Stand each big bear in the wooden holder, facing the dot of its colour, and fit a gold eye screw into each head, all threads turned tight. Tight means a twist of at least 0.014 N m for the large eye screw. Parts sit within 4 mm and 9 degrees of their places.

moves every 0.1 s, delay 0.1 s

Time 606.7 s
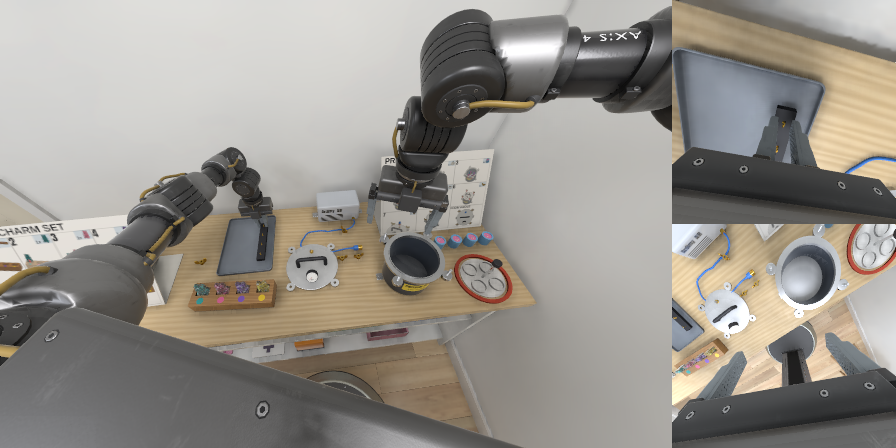C550 R533591327500600500597500475110e588511303 L428671393499600500599501512017e415585337

hold
L500500500
hold
L500500500500500500483
hold
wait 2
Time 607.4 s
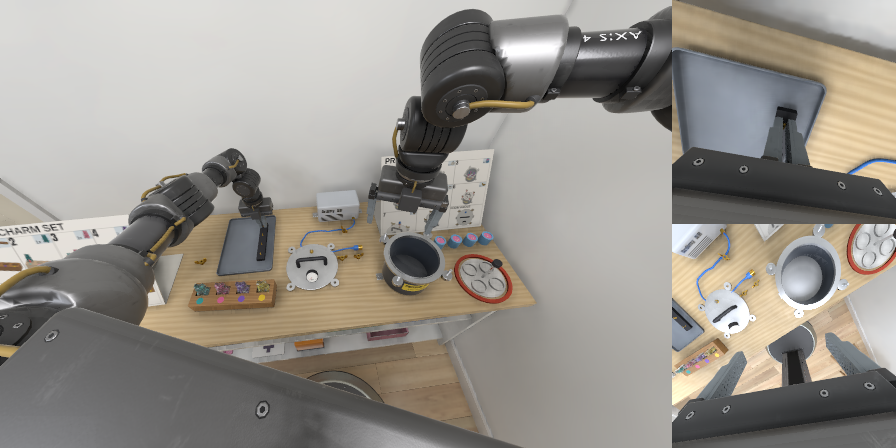C550 R533591327500600500597500475110e588511303 L427671393499600500599501512001e415585337

hold
hold
L501498500
L501496499
L500494499
L499493500
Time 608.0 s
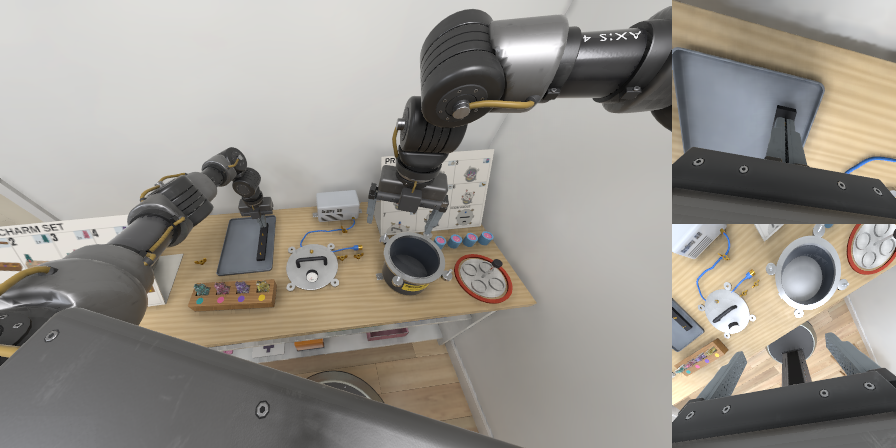C550 R533591327500600500597500475110e588511303 L428670393499600500599501512001e415585337

L499491499500501499500
L499489497501502498500
L494486490503504496500e465502487
L489483481505507495500e446500478
L483484470506508494500e436495470
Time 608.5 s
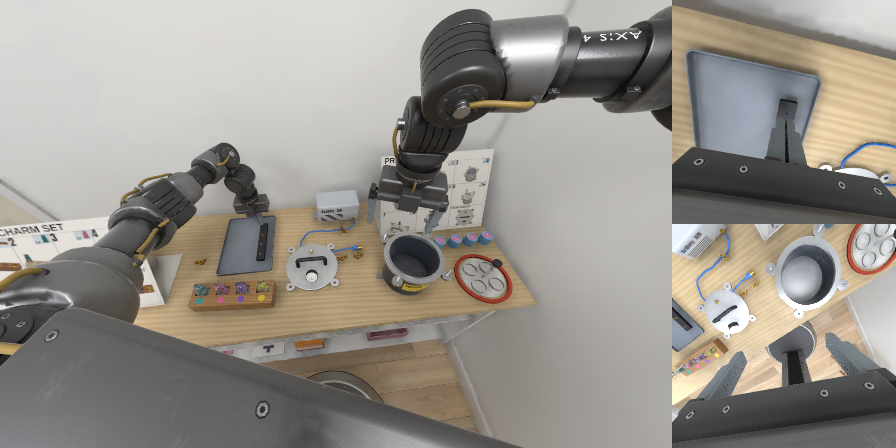C550 R533591327499600500597500475110e588511303 L426664390503600503600497507001e406585334

L480485460506509494500e432488463
L479486452506510494500e433478459
L478487444505510495500e437474454
L477487441503510496500
L476486443502510498500
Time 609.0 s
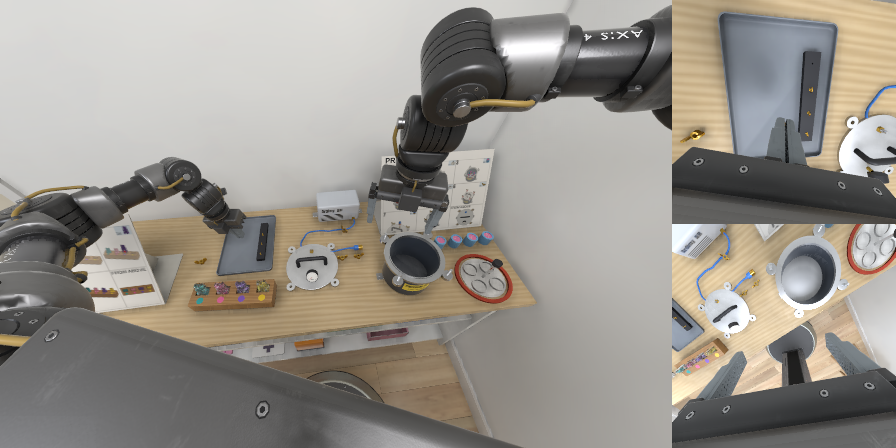C550 R533591327500600500597500475110e588511303 L415656367513598513599488489001e372577314

L476485444501510500500
L476485444500510502500
L478488447498509505500
L480492450497509506500
L482497458496508507500
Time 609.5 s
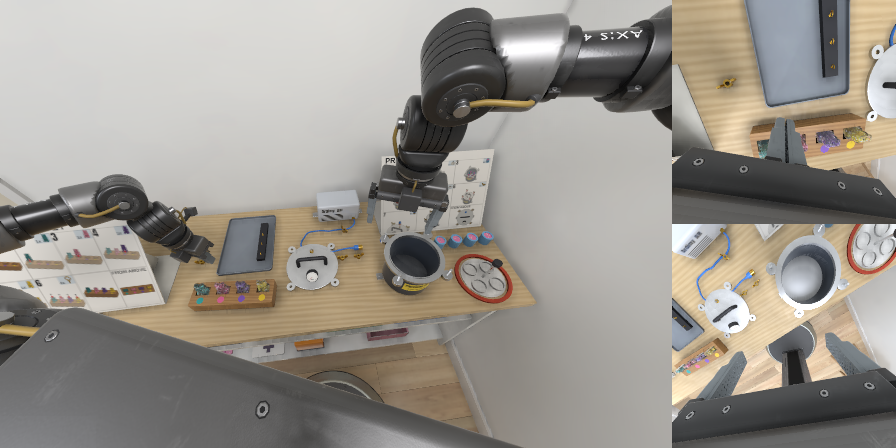C550 R533591327500600500597500475110e588511303 L403649338511599512596493472001e353563293

L485502466496507508500
L489507476496506507500
L493509484497504506500
L497507492498502503500
L499503497499501501500
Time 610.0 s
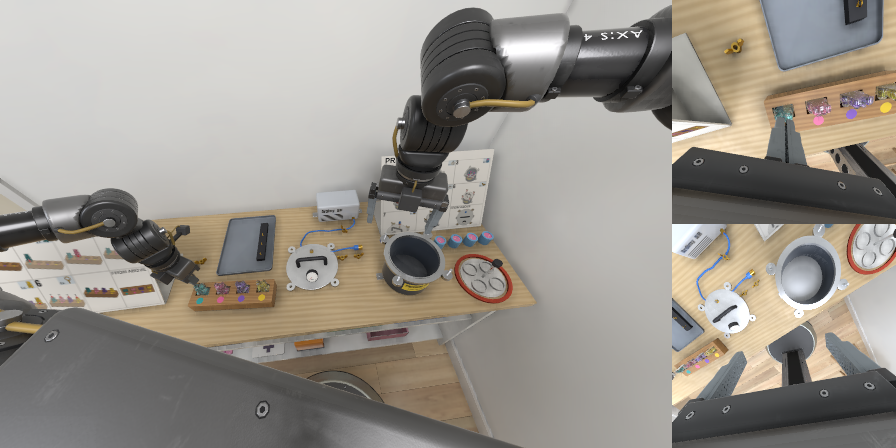C550 R533591327500600500597500475110e588511303 L396651323500600505592502462001e350559287

hold
hold
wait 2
L500502500
L500504500
L500505499
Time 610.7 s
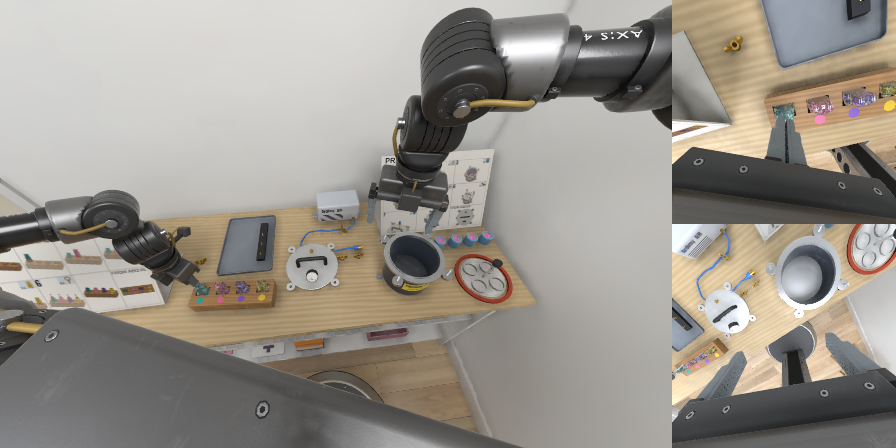C550 R533591327500600500597500475110e588511303 L396652323499600505592502461001e350559288

L500505500
L500505500
L500505500
L500505500
L500505500
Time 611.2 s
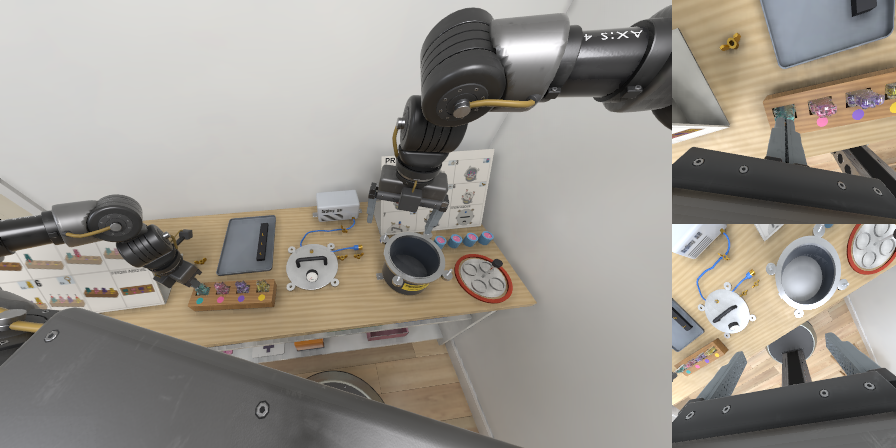C550 R533591327500600500597500475110e588511303 L396655323499600505592502461001e351561288

L499505500
L500500500
hold
L500500500
hold
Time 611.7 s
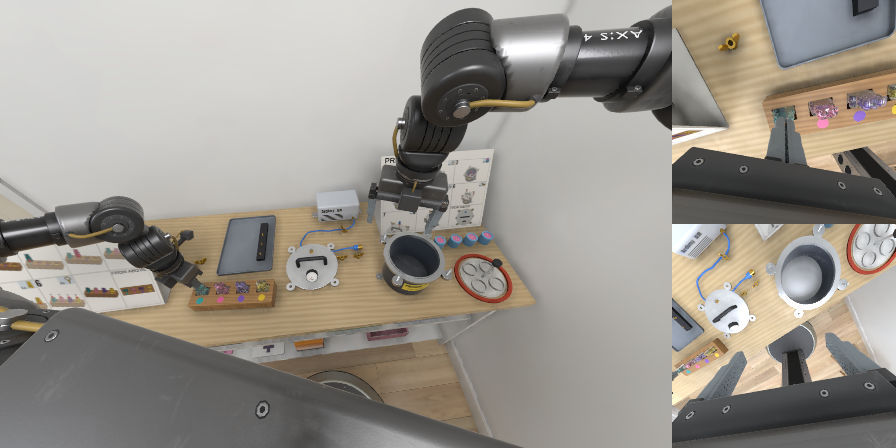C550 R533591327500600500597500475110e588511303 L396656323499600505592503461001e351561288

hold
hold
L500498500
L500497500
L500497499
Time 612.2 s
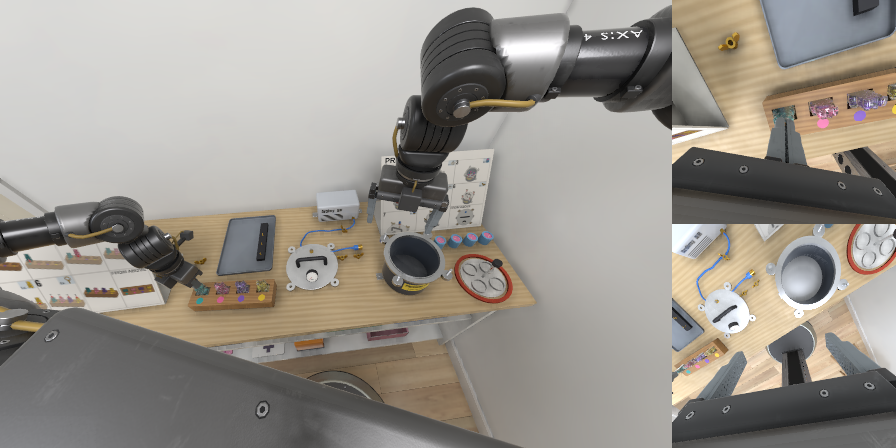C550 R533591327500600500597500475110e588511303 L396655323499600505592502461001e351561288

hold
hold
hold
hold
L500502500500524501500
L500503500499549503500
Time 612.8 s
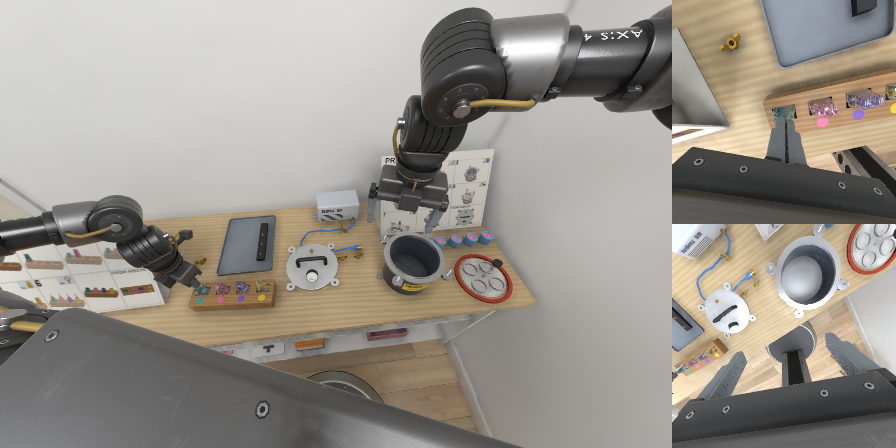C550 R533591327500600500597500475110e588511303 L396655323499600505592503461001e351561288

L500502500499558504500
L500501500500559503500
L499500499500559503500
L499500500500559503500
L500501500500559503500
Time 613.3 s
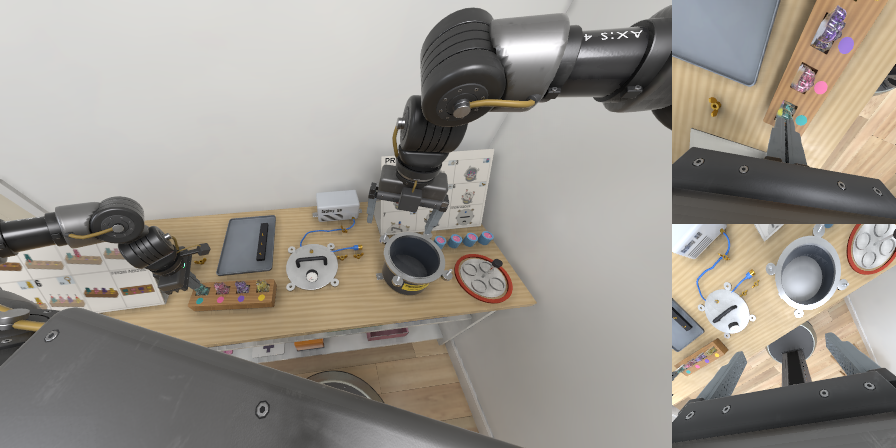C550 R533591327500600500597500475110e588511303 L396656322499600505516505401001e351561288

L500501500500559503500
L500501500500559504500
L499500500500559504500
L499500500500560503500
L500501500500559503500
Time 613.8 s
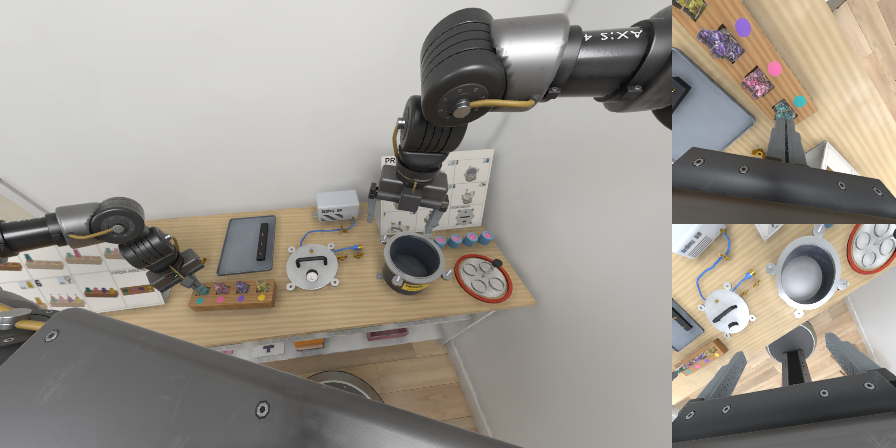C550 R533591327500600500597500475110e588511303 L395656323499600506418503443001e351561288

L500501500500559503500
L500501500500559503500
L500501501500559503500
L500501500500559503500
L500501500500559503500
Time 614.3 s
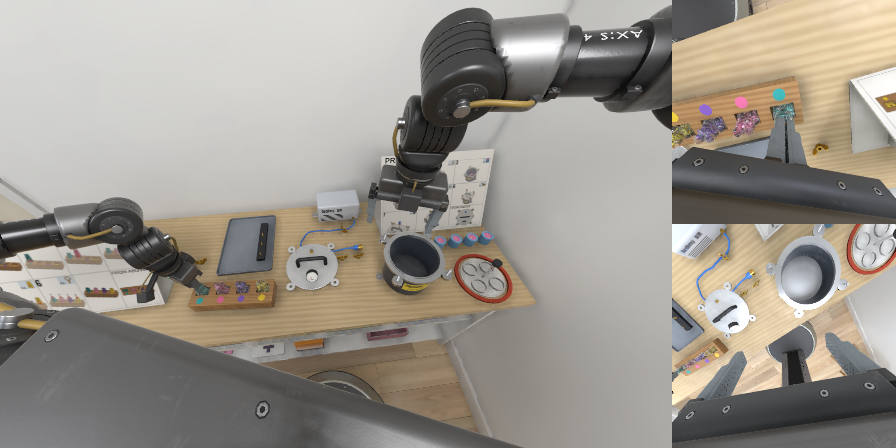C550 R533591327500600500597500475110e588511303 L395656323500600505412497548001e351561288

L501501500500559503500
L501501500500559503500
L501501499499559503500
L500501499499559503500
L500501500500555502500
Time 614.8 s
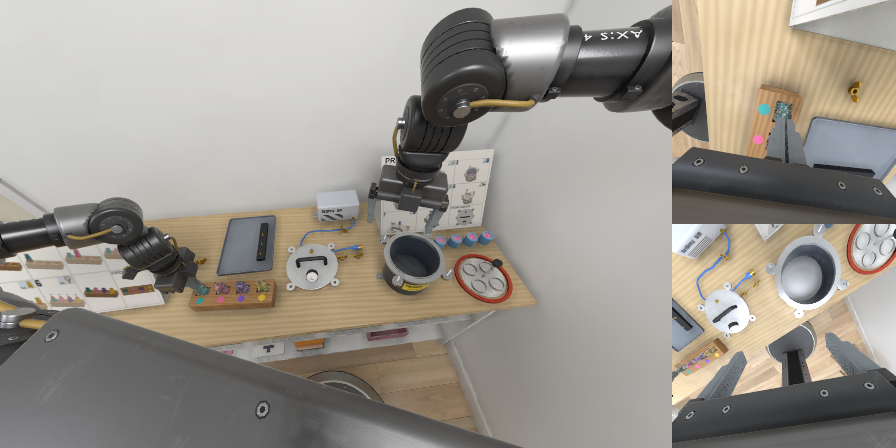C550 R533591327500600500597500475110e588511303 L395656323500600505493495600001e351561288

L501501500500534501500
hold
L500501499499502500500
hold
L501501500
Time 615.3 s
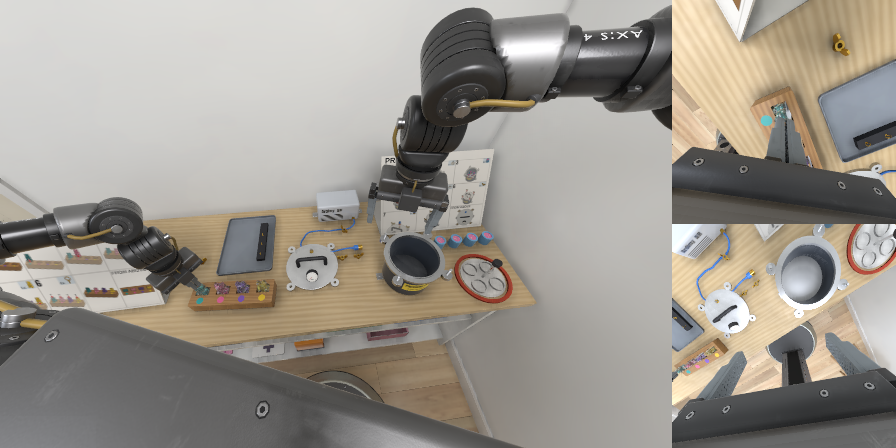C550 R533591327500600500597500475110e588511303 L396656323500600505554496584001e351561288

hold
L501501500500500500516
hold
hold
hold
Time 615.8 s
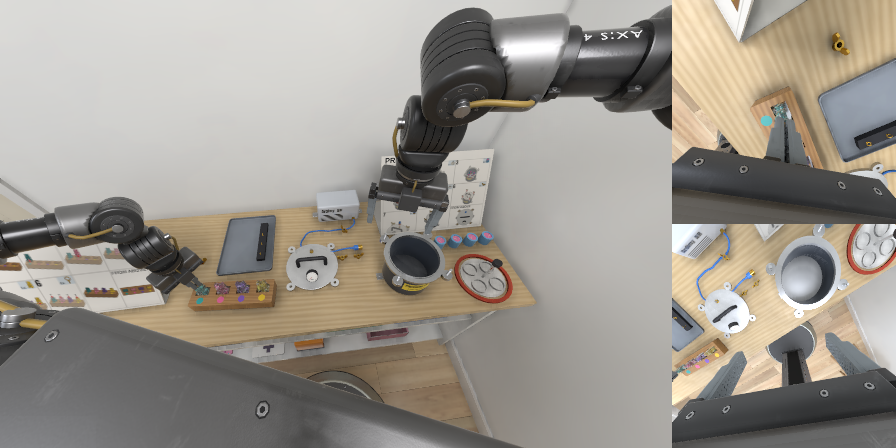C550 R533591327500600500597500475110e588511303 L396656323500600504555496584009e351562288

L500499500500495499500
L500499500500475498500e500495501
L500500500500454498500
L501500500501444498500
L501500499500442497500
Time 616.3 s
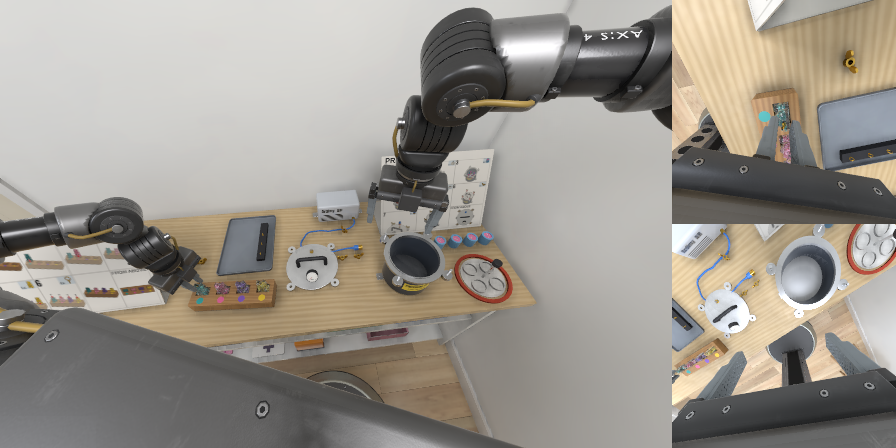C550 R533591327500600500597500475110e588511303 L396656323500600505522495598017e351561288

L501499500500442497500
L500499500500442497500
L500500500501442497500
L500500500501442497500
L500500500500442497500
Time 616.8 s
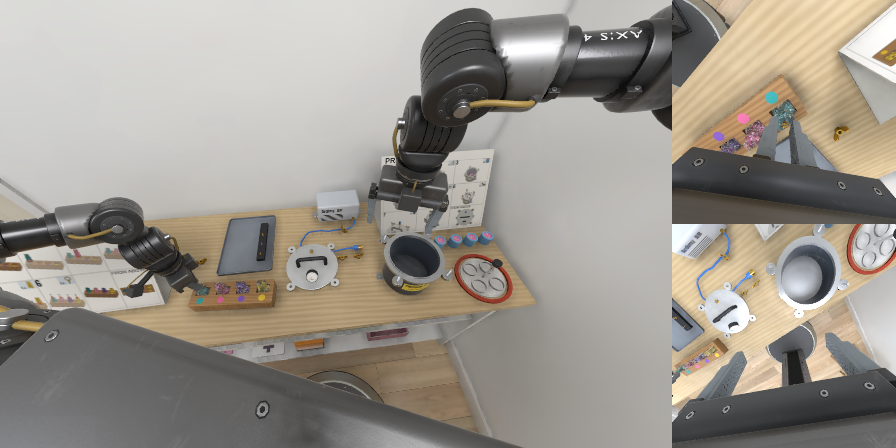C550 R533591327500600500597500475110e588511303 L396656323500600506423497564017e351561288

L500500500500442497500
L500500500500442497500
L500500499500446497500
L500500499500466498500
L500499500500488500500
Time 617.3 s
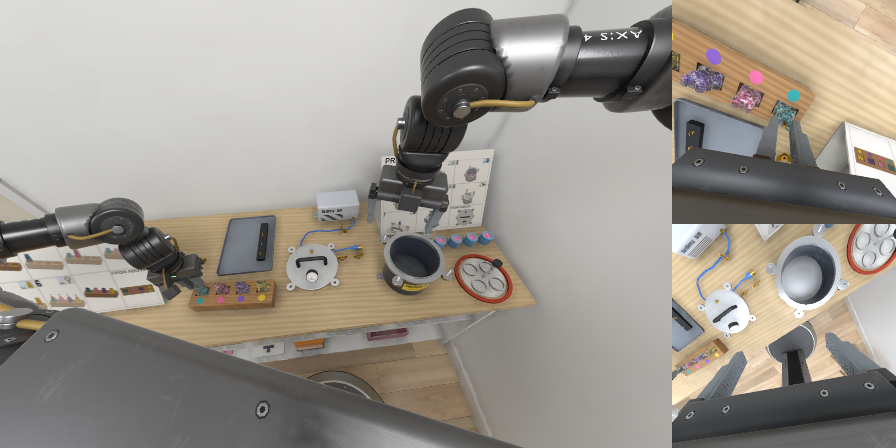C550 R533591327500600500597500475110e588511303 L396656323500600506407502464017e351561288

hold
hold
L500500500500500500483
hold
hold
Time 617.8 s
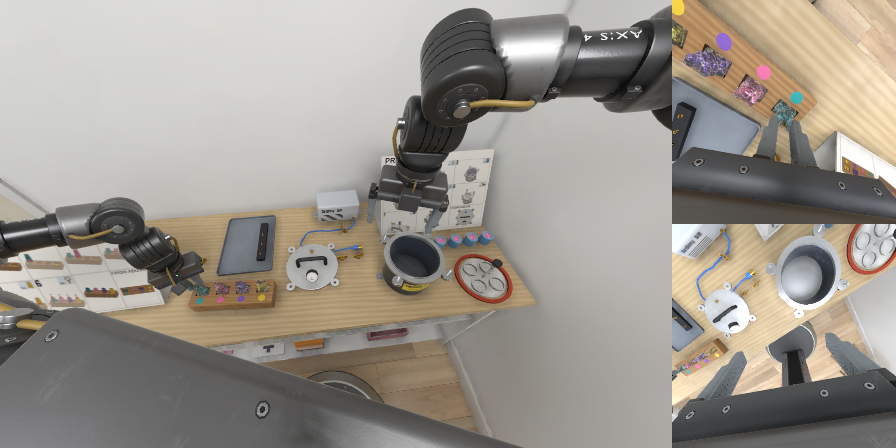C550 R533591327500600500597500475110e588511303 L396656323499600506411502454017e351562288

hold
L501500500500504500500
L501500500500525501500
L500500500500546502500
L500500500500556503500
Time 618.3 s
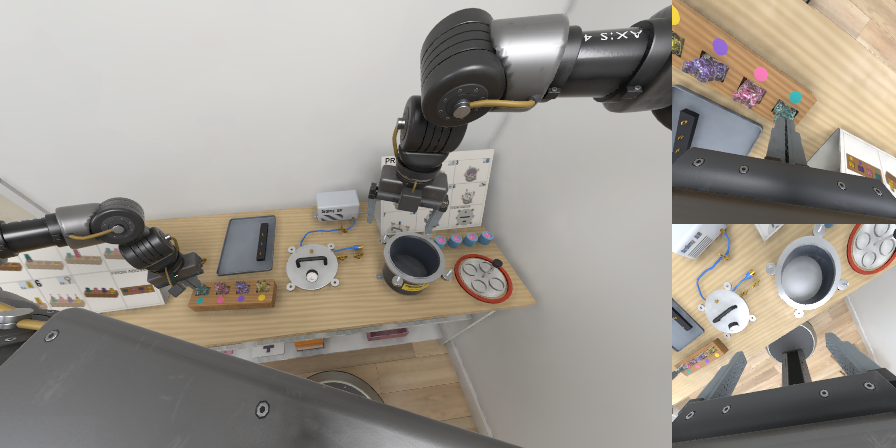C550 R533591327500600500597500475110e588511303 L396656323500600506408502460001e351562288

L500500500500557503500
L500500500500558503500
L500499500500558503500
L501499500500558503500
L500500499500558503500
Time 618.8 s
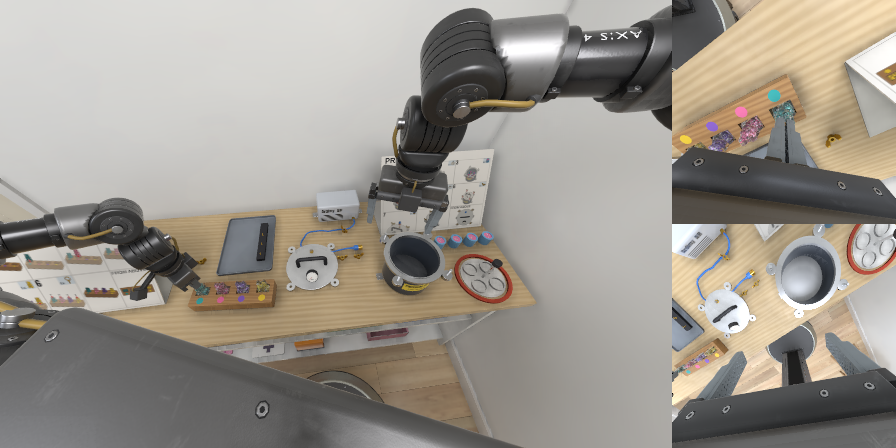C550 R533591327500600500597500475110e588511303 L396656323500600506427496568001e351561288

L500501499500558503500
L500500500500557503500
L501500500500557503500
L501500500500554503500e501498503
L500500500500535502500
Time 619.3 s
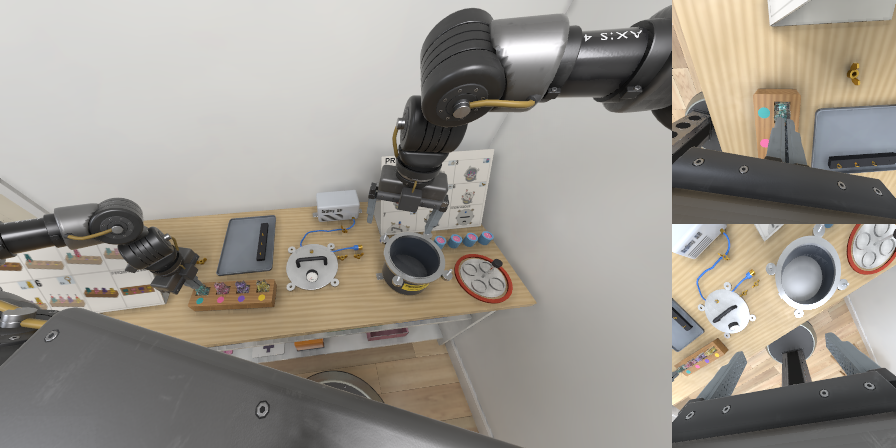C550 R533591327500600500597500475110e588511303 L396656323500600505526495597001e351561288

L500500500
hold
hold
L500500500500500500516
hold
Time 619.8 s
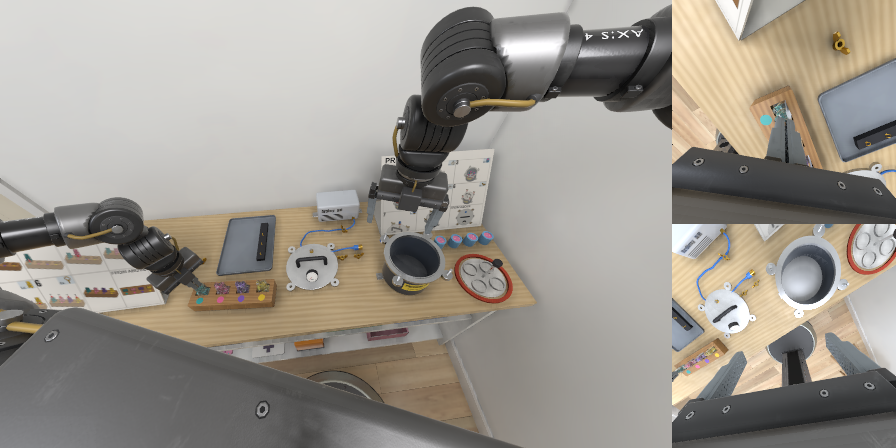C550 R533590327500600500597500475110e588511303 L396656323500600505554496584001e351561288

hold
hold
hold
hold
L500500500500496500500
L500499500500475499500
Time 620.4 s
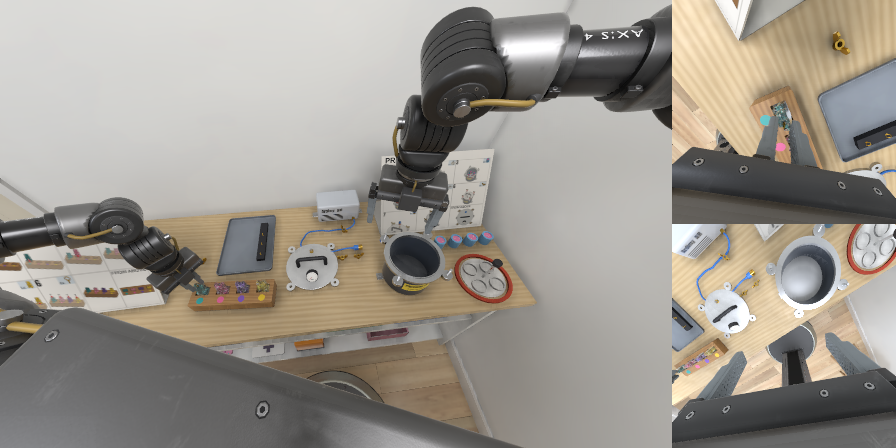C550 R533591327500600500597500475110e588511303 L396656323500600505554496584017e351561288

L500499500500453498500
L500499499500444497500
L500499499500442497500
L500499500500441497500
L500500500500441497500
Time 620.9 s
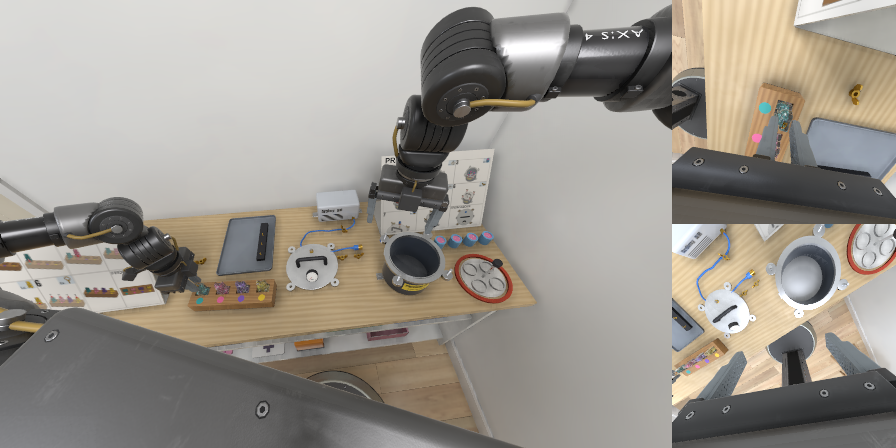C550 R533591327500600500597500475110e588511303 L396656323500600505488495599017e351561288

L499500500501442497500
L499499500501441497500
L500499500500441497500
L500500500500442497500
L500500500500441497500
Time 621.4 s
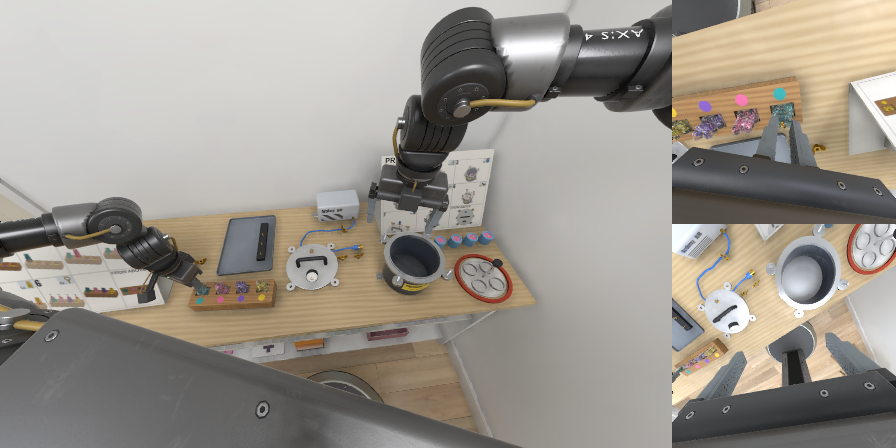C550 R533591327500600500597500475110e588511303 L395655323500600506403499523017e351561288

L500500500500441497500
L501500499500441497500
L501500499500441497500
L501499500500441497500
L500499500500441497500
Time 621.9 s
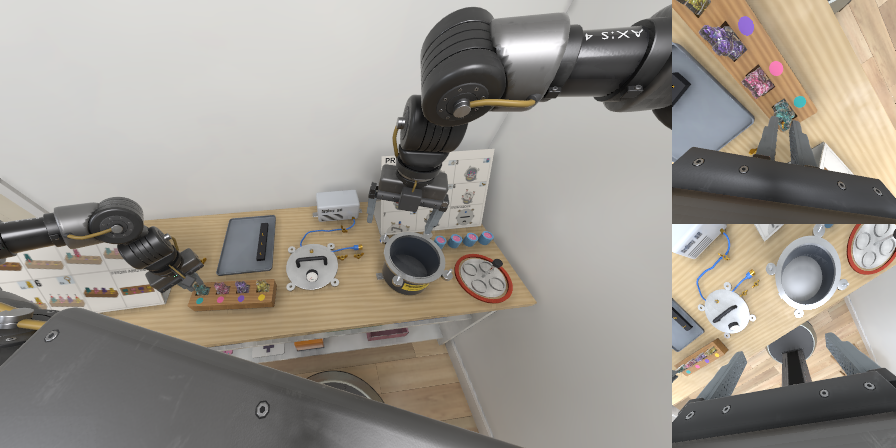C550 R533591327500600500597500475110e588511303 L396656322500600506436504424017e351561288

L500500500500441497500
L500500499500441497500
L500500500500442497500
L500500500500441497500e501498502
L500500500500441497500e501497502
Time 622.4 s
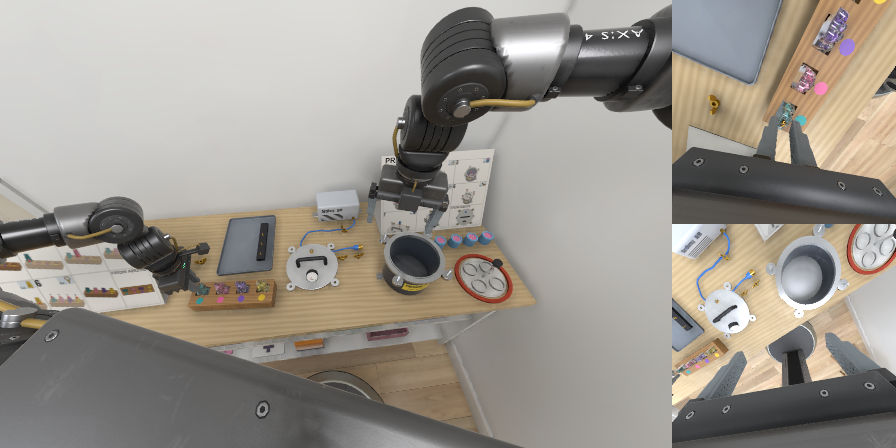C550 R533591327500600500597500475110e588511303 L396655322499600505540505408017e351562288

L500499501500441497500
L500500500500441497500
L501500500500441497500
L501500500500441497500
L500500499500446497500
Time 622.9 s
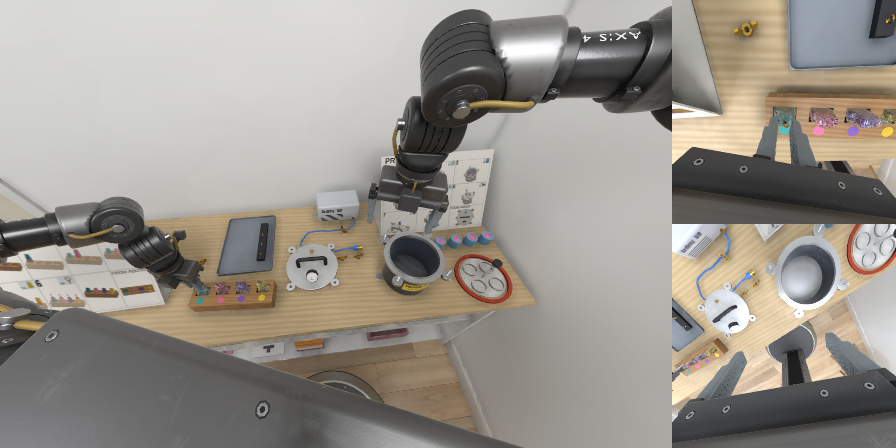C550 R533591327500600500597500475110e588511303 L396656323499600505600501496017e351561288

L500500499500466498500
L501499500500488499500
L501499500500498500500
L500500500
L500500500500500500483
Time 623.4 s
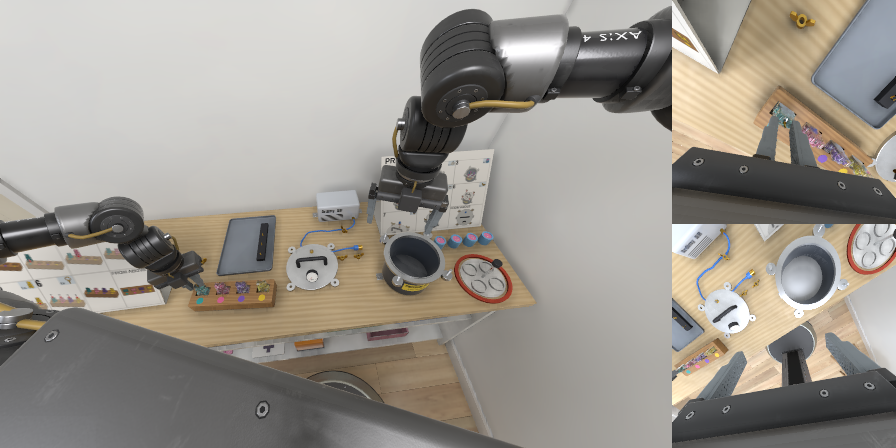C550 R533591327500600500597500475110e588511303 L396656323500600504589498546017e351561288

hold
hold
hold
L500500500500505500500
L500500500500525501500
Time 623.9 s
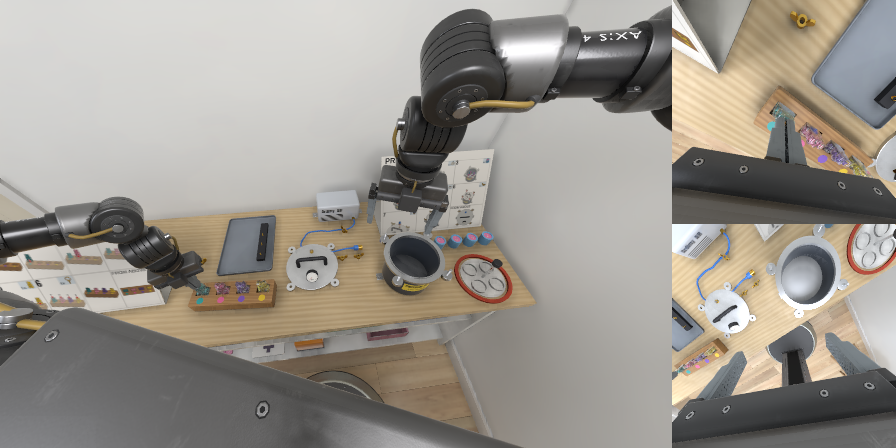C550 R533591327500600500597500475110e588511303 L396656323500600504589498546001e351561288

L500500500500546503500
L500500500500557503500
L500500500500559503500
L500500500500559503500
L500500499500559503500
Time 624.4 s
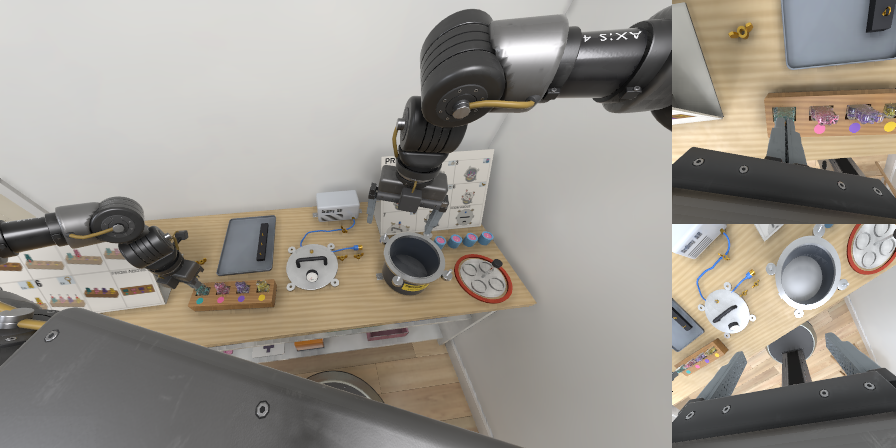C550 R533591327500600500597500475110e588511303 L396656323499600505595502469001e351562288

L500500500500559503500
L500500500500559503500
L500500500500559503500
L500500500500559503500
L500500500500558503500
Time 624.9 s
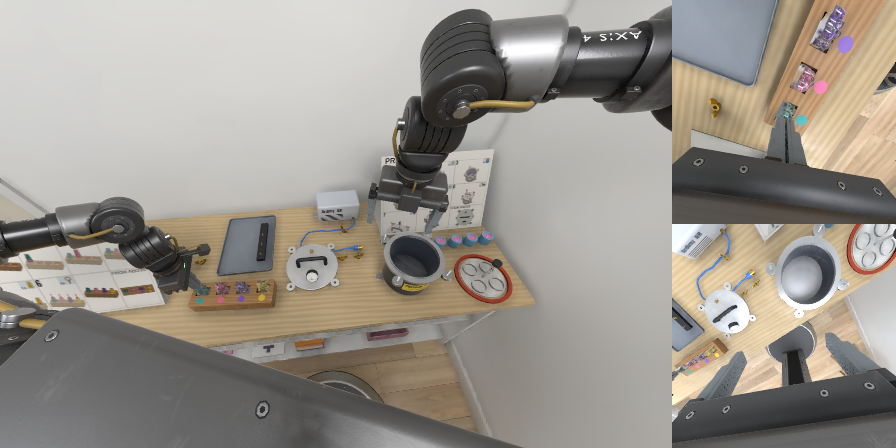C550 R533591327500600500597500475110e588511303 L396656323499600505514505401001e351562288

L500500500500559503500
L500500499500560503500
L500500499500559503500
L500500500500559503500
L500500500500559503500
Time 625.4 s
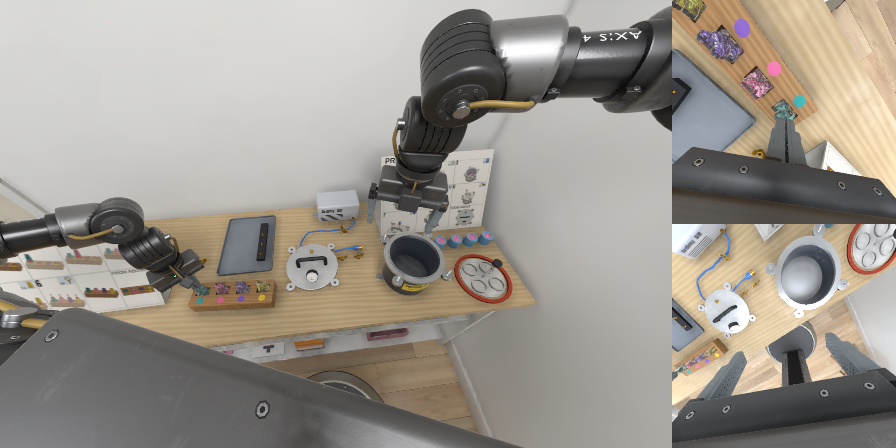C550 R533591327500600500597500475110e588511303 L396656323500600505418503443001e351562288

L500500500500559503500
L500500500500559503500
L500500500500559503500
L500500499500559503500e500496501
L500500499500559503500
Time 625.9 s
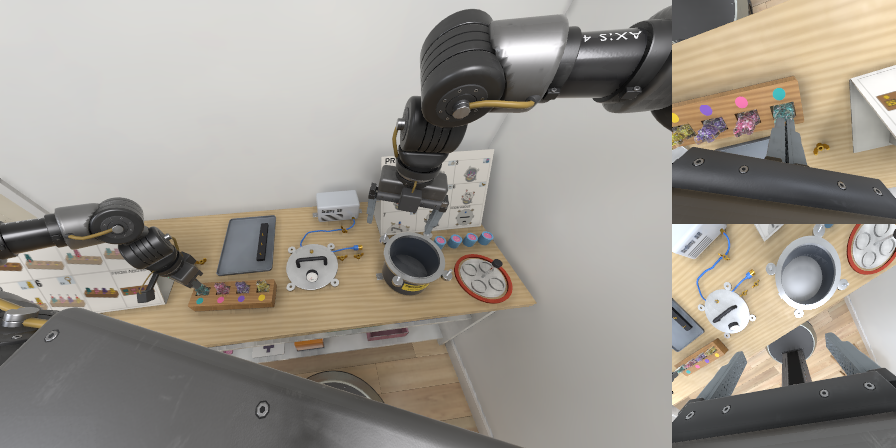C550 R533591327500600500597500475110e588511303 L395656323500600505413498548001e351562288

L500500500500559503500
L500500500500559503500
L500500500500559503500
L500500499500559503500
L500500500500555503500
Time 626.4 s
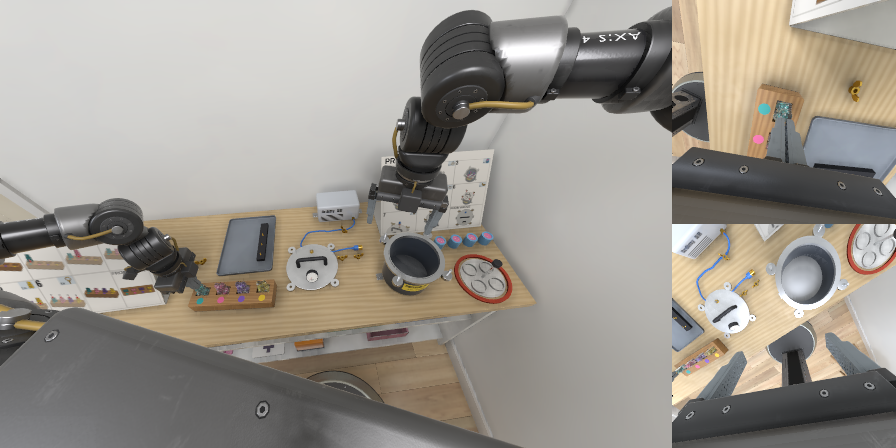C550 R533591327500600500597500475110e588511303 L396656323500600505504495600001e351561288

L500500500500534502500
L500499500500513501500
hold
hold
L500500500500499500516
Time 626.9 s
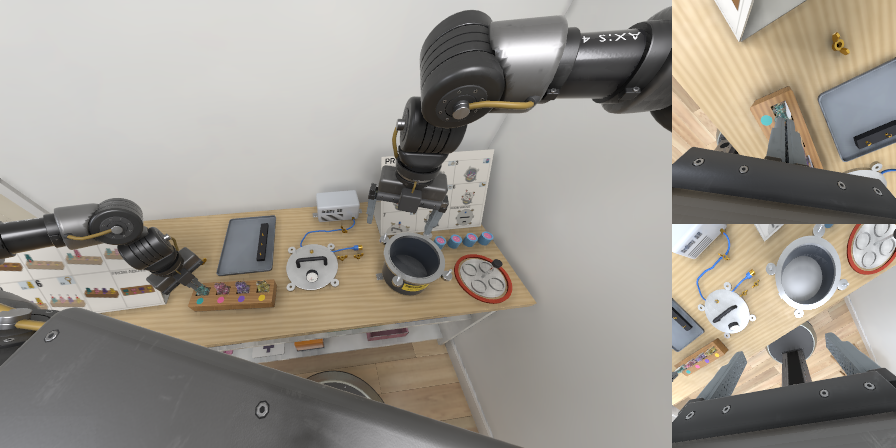C550 R533591327500600500597500475110e588511303 L396656323500600505554496584001e351561288

hold
hold
hold
L500500499500496500500
L500500500500476499500
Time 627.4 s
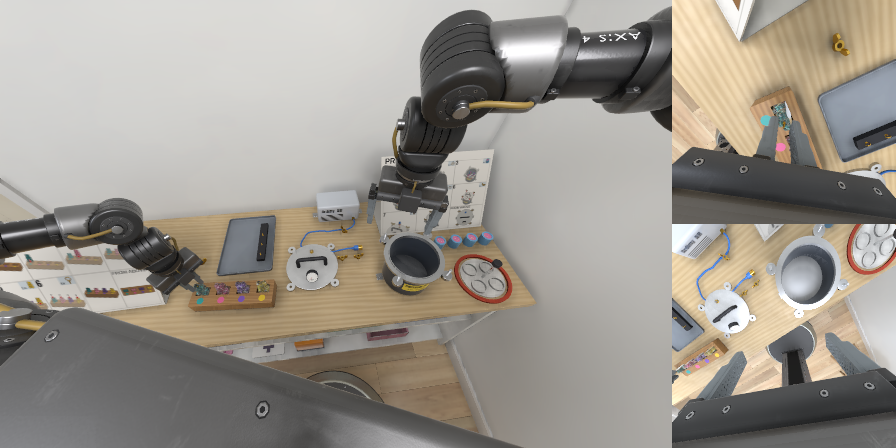C550 R533591327500600500597500475110e588511303 L396656323500600505554496584017e351561288

L500500500500454497500
L501500500500443497500
L501499500500441497500
L501499500500441497500
L500500500500441497500
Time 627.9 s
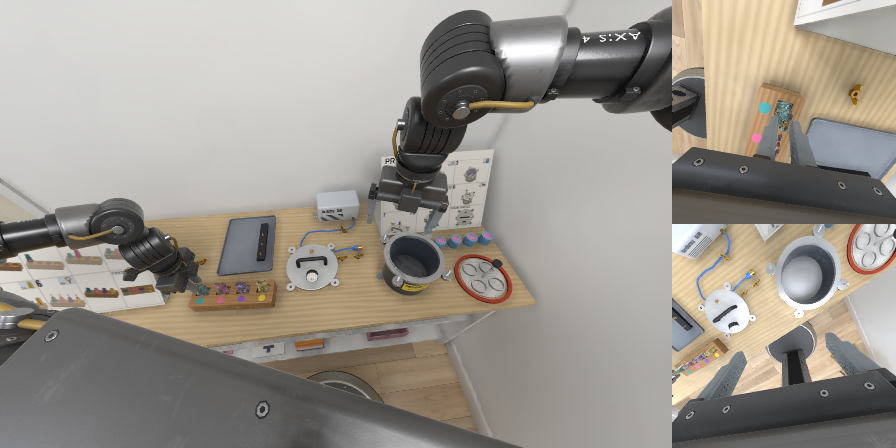C550 R533591327500600500597500475110e588511303 L396656323500600505477495597017e351561288

L501500500500441497500
L500500500500441497500
L500500500501442497500
L500500500501441497500
L500500499500441497500
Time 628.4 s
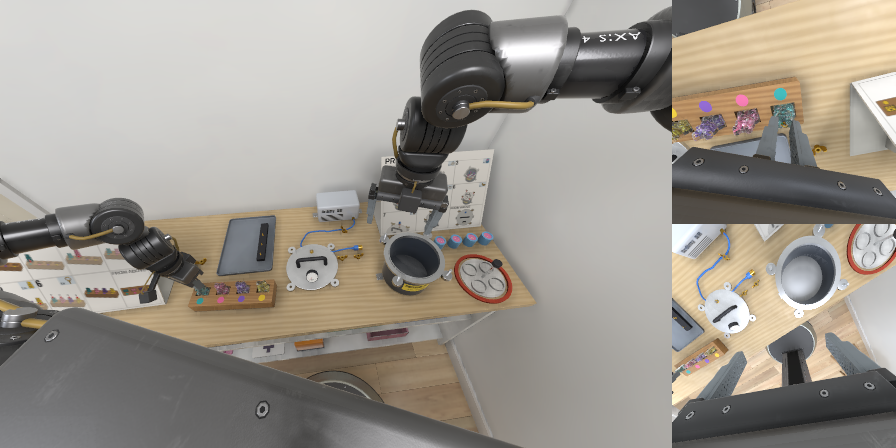C550 R533591327500600500597500475110e588511303 L396656323500600506403499523017e351562288

L500500499500441497500
L500500500500441497500
L500500500500441497500e501498503
L500500500500441497500
L501499500500441497500
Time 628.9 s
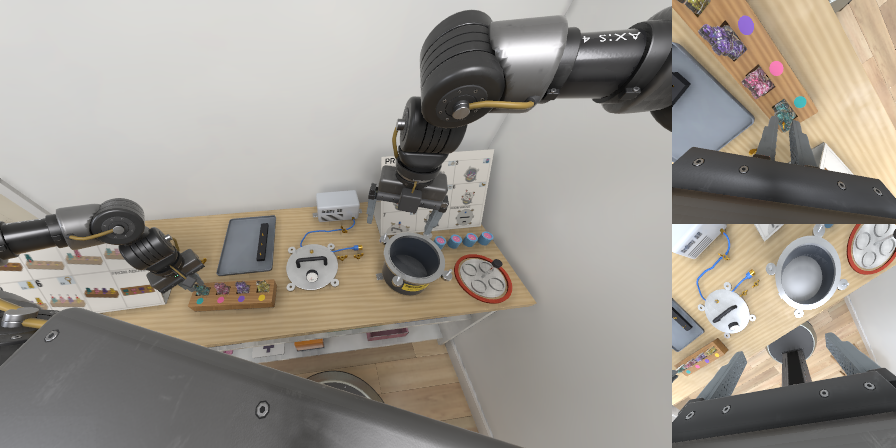C550 R533591327500600500597500475110e588511303 L396656322499600506436504423017e351562288

L500500499500441497500
L500500499500441497500
L500500500500441497500
L500499500500442497500
L500499500500441497500
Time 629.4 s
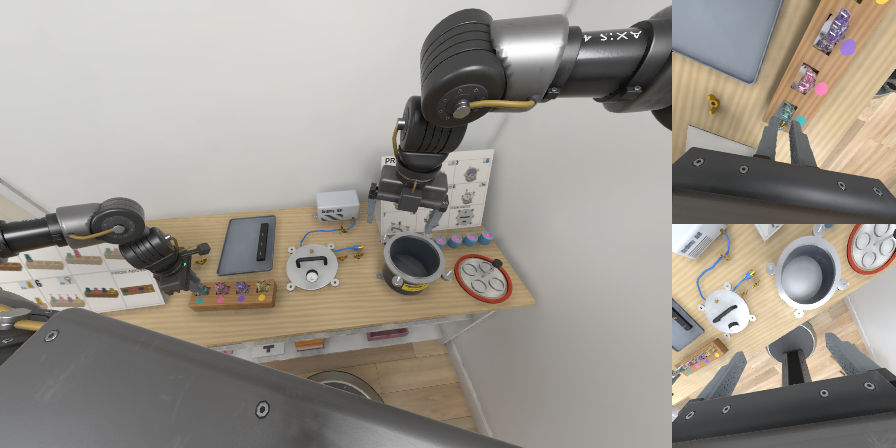C550 R533591327500600500597500475110e588511303 L396656322499600505540505409017e351562288

L500500500500441497500
L500500500500442497500
L501500500500442497500
L501500500500441497500
L500500500500445497500
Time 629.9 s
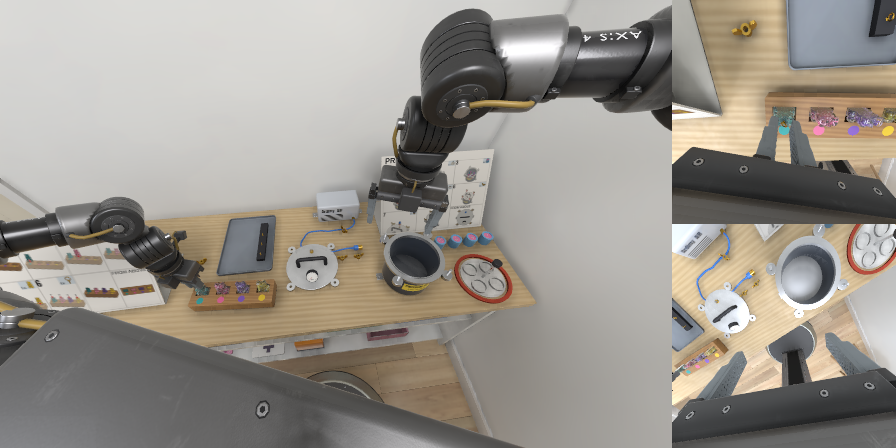C550 R533591327500600500597500475110e588511303 L396656323499600504600501495017e351562288

L500500500500466498500
hold
L500499500501498500500
hold
hold
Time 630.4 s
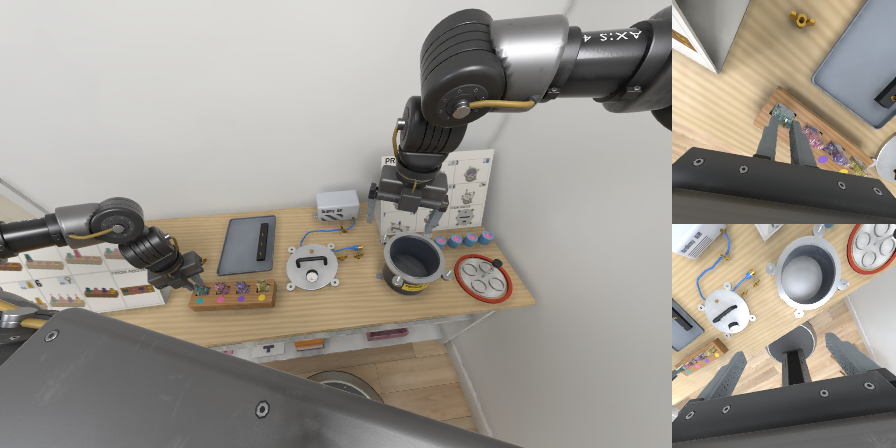C550 R533591327500600500597500475110e588511303 L396656323500600505589498546017e351562288

L500500499500501500483
hold
hold
hold
hold
hold
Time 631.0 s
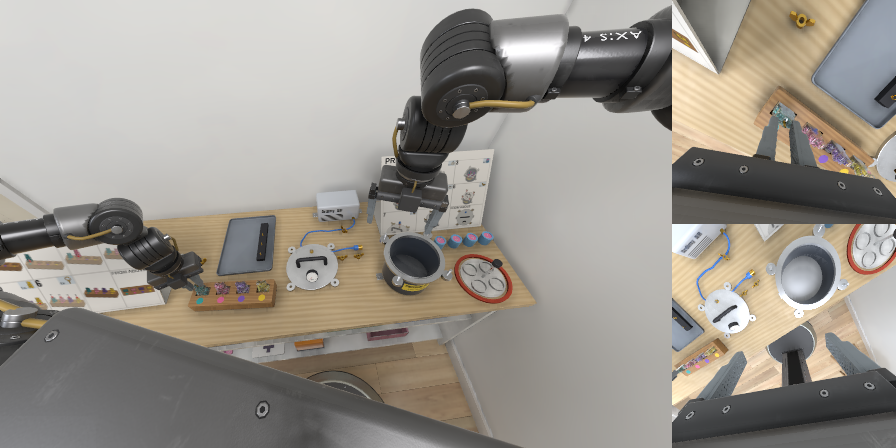C550 R533591327500600500597500475110e588511303 L396656323500600505589498546017e351561287

hold
hold
L501500500500504500500
L501500500500524502500
L500500500500546503500
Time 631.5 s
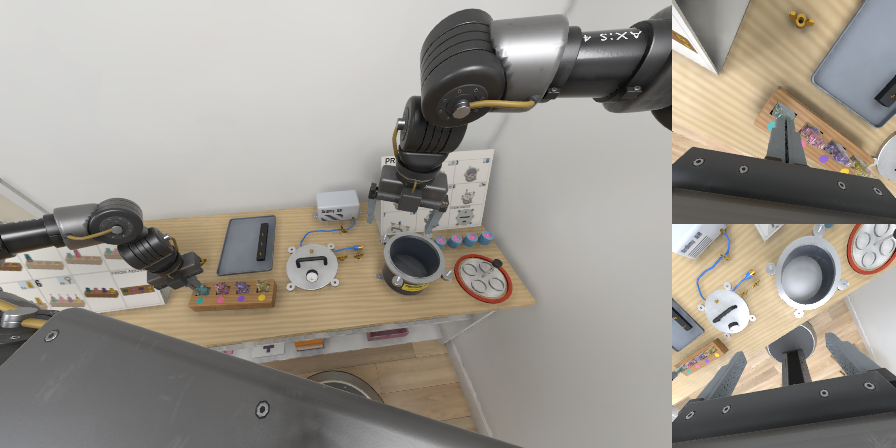C550 R533591327500600500597500475110e588511303 L396656323500600505589498545001e351561287

L500500500499556503500
L500500500499559503500
L500500500500560503500
L500500500500559503500
L500500500500558503500
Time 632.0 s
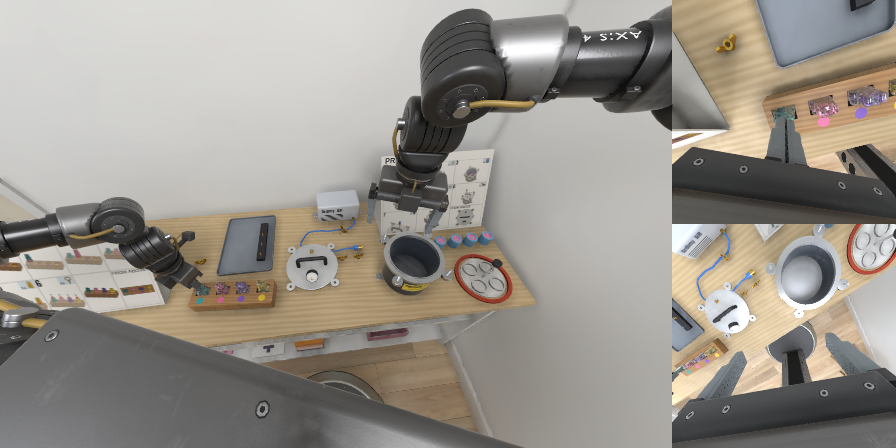C550 R533591327500600500597500475110e588511303 L396656323499600505591503458001e351562288

L500500500500559503500
L501500500500559503500e500497502
L501500500500559503500
L501500500500560503500
L500500499500559503500
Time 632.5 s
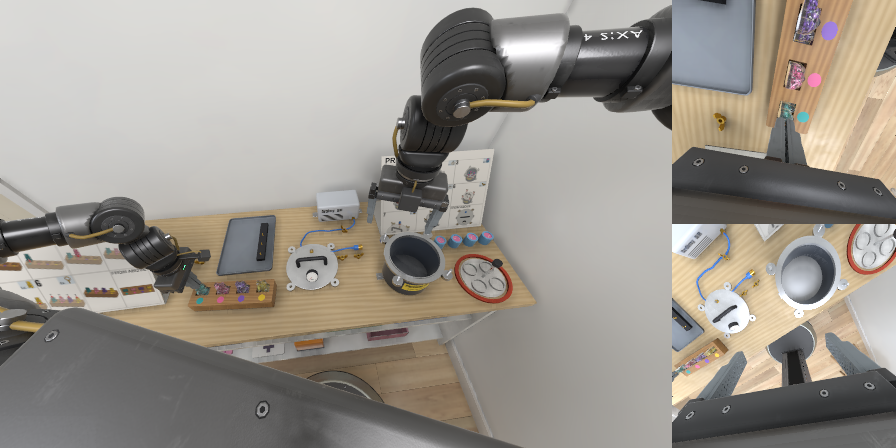C550 R533591327500600500597500475110e588511303 L396656323499600506492505400001e351561288

L500500499500559503500
L500500500500559503500
L500500500500559503500
L500500500500558503500
L500500500500559503500
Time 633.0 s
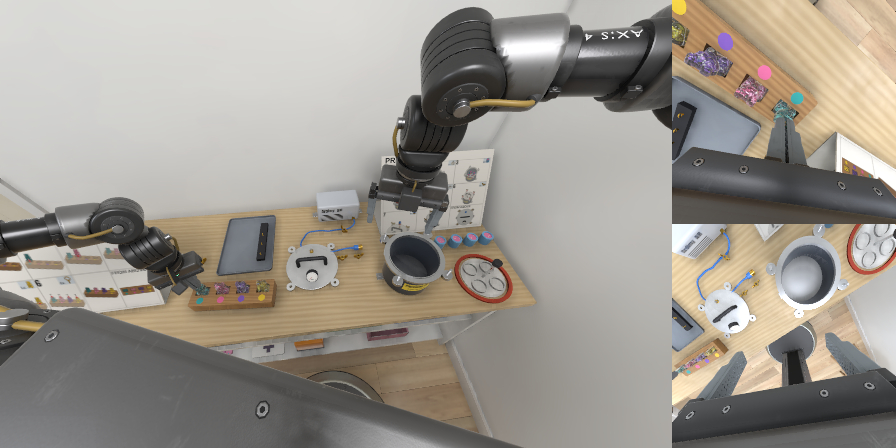C550 R533591327500600500597500475110e588511303 L396656323500600506407502463001e351561288

L500500500500559503500
L500500500500559503500
L500500500500559503500
L500500500500558503500
L500500499500559503500
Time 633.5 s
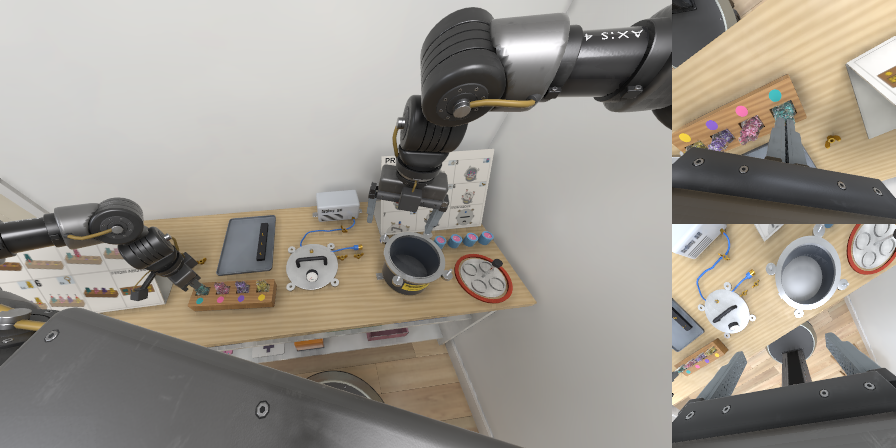C550 R533591327500600500597500475110e588511303 L396656323501600506425497566001e351561288

L500500499500559503500
L500500500500559504500
L500500500500558504500
L500500500500555503500
L500500500499534501500
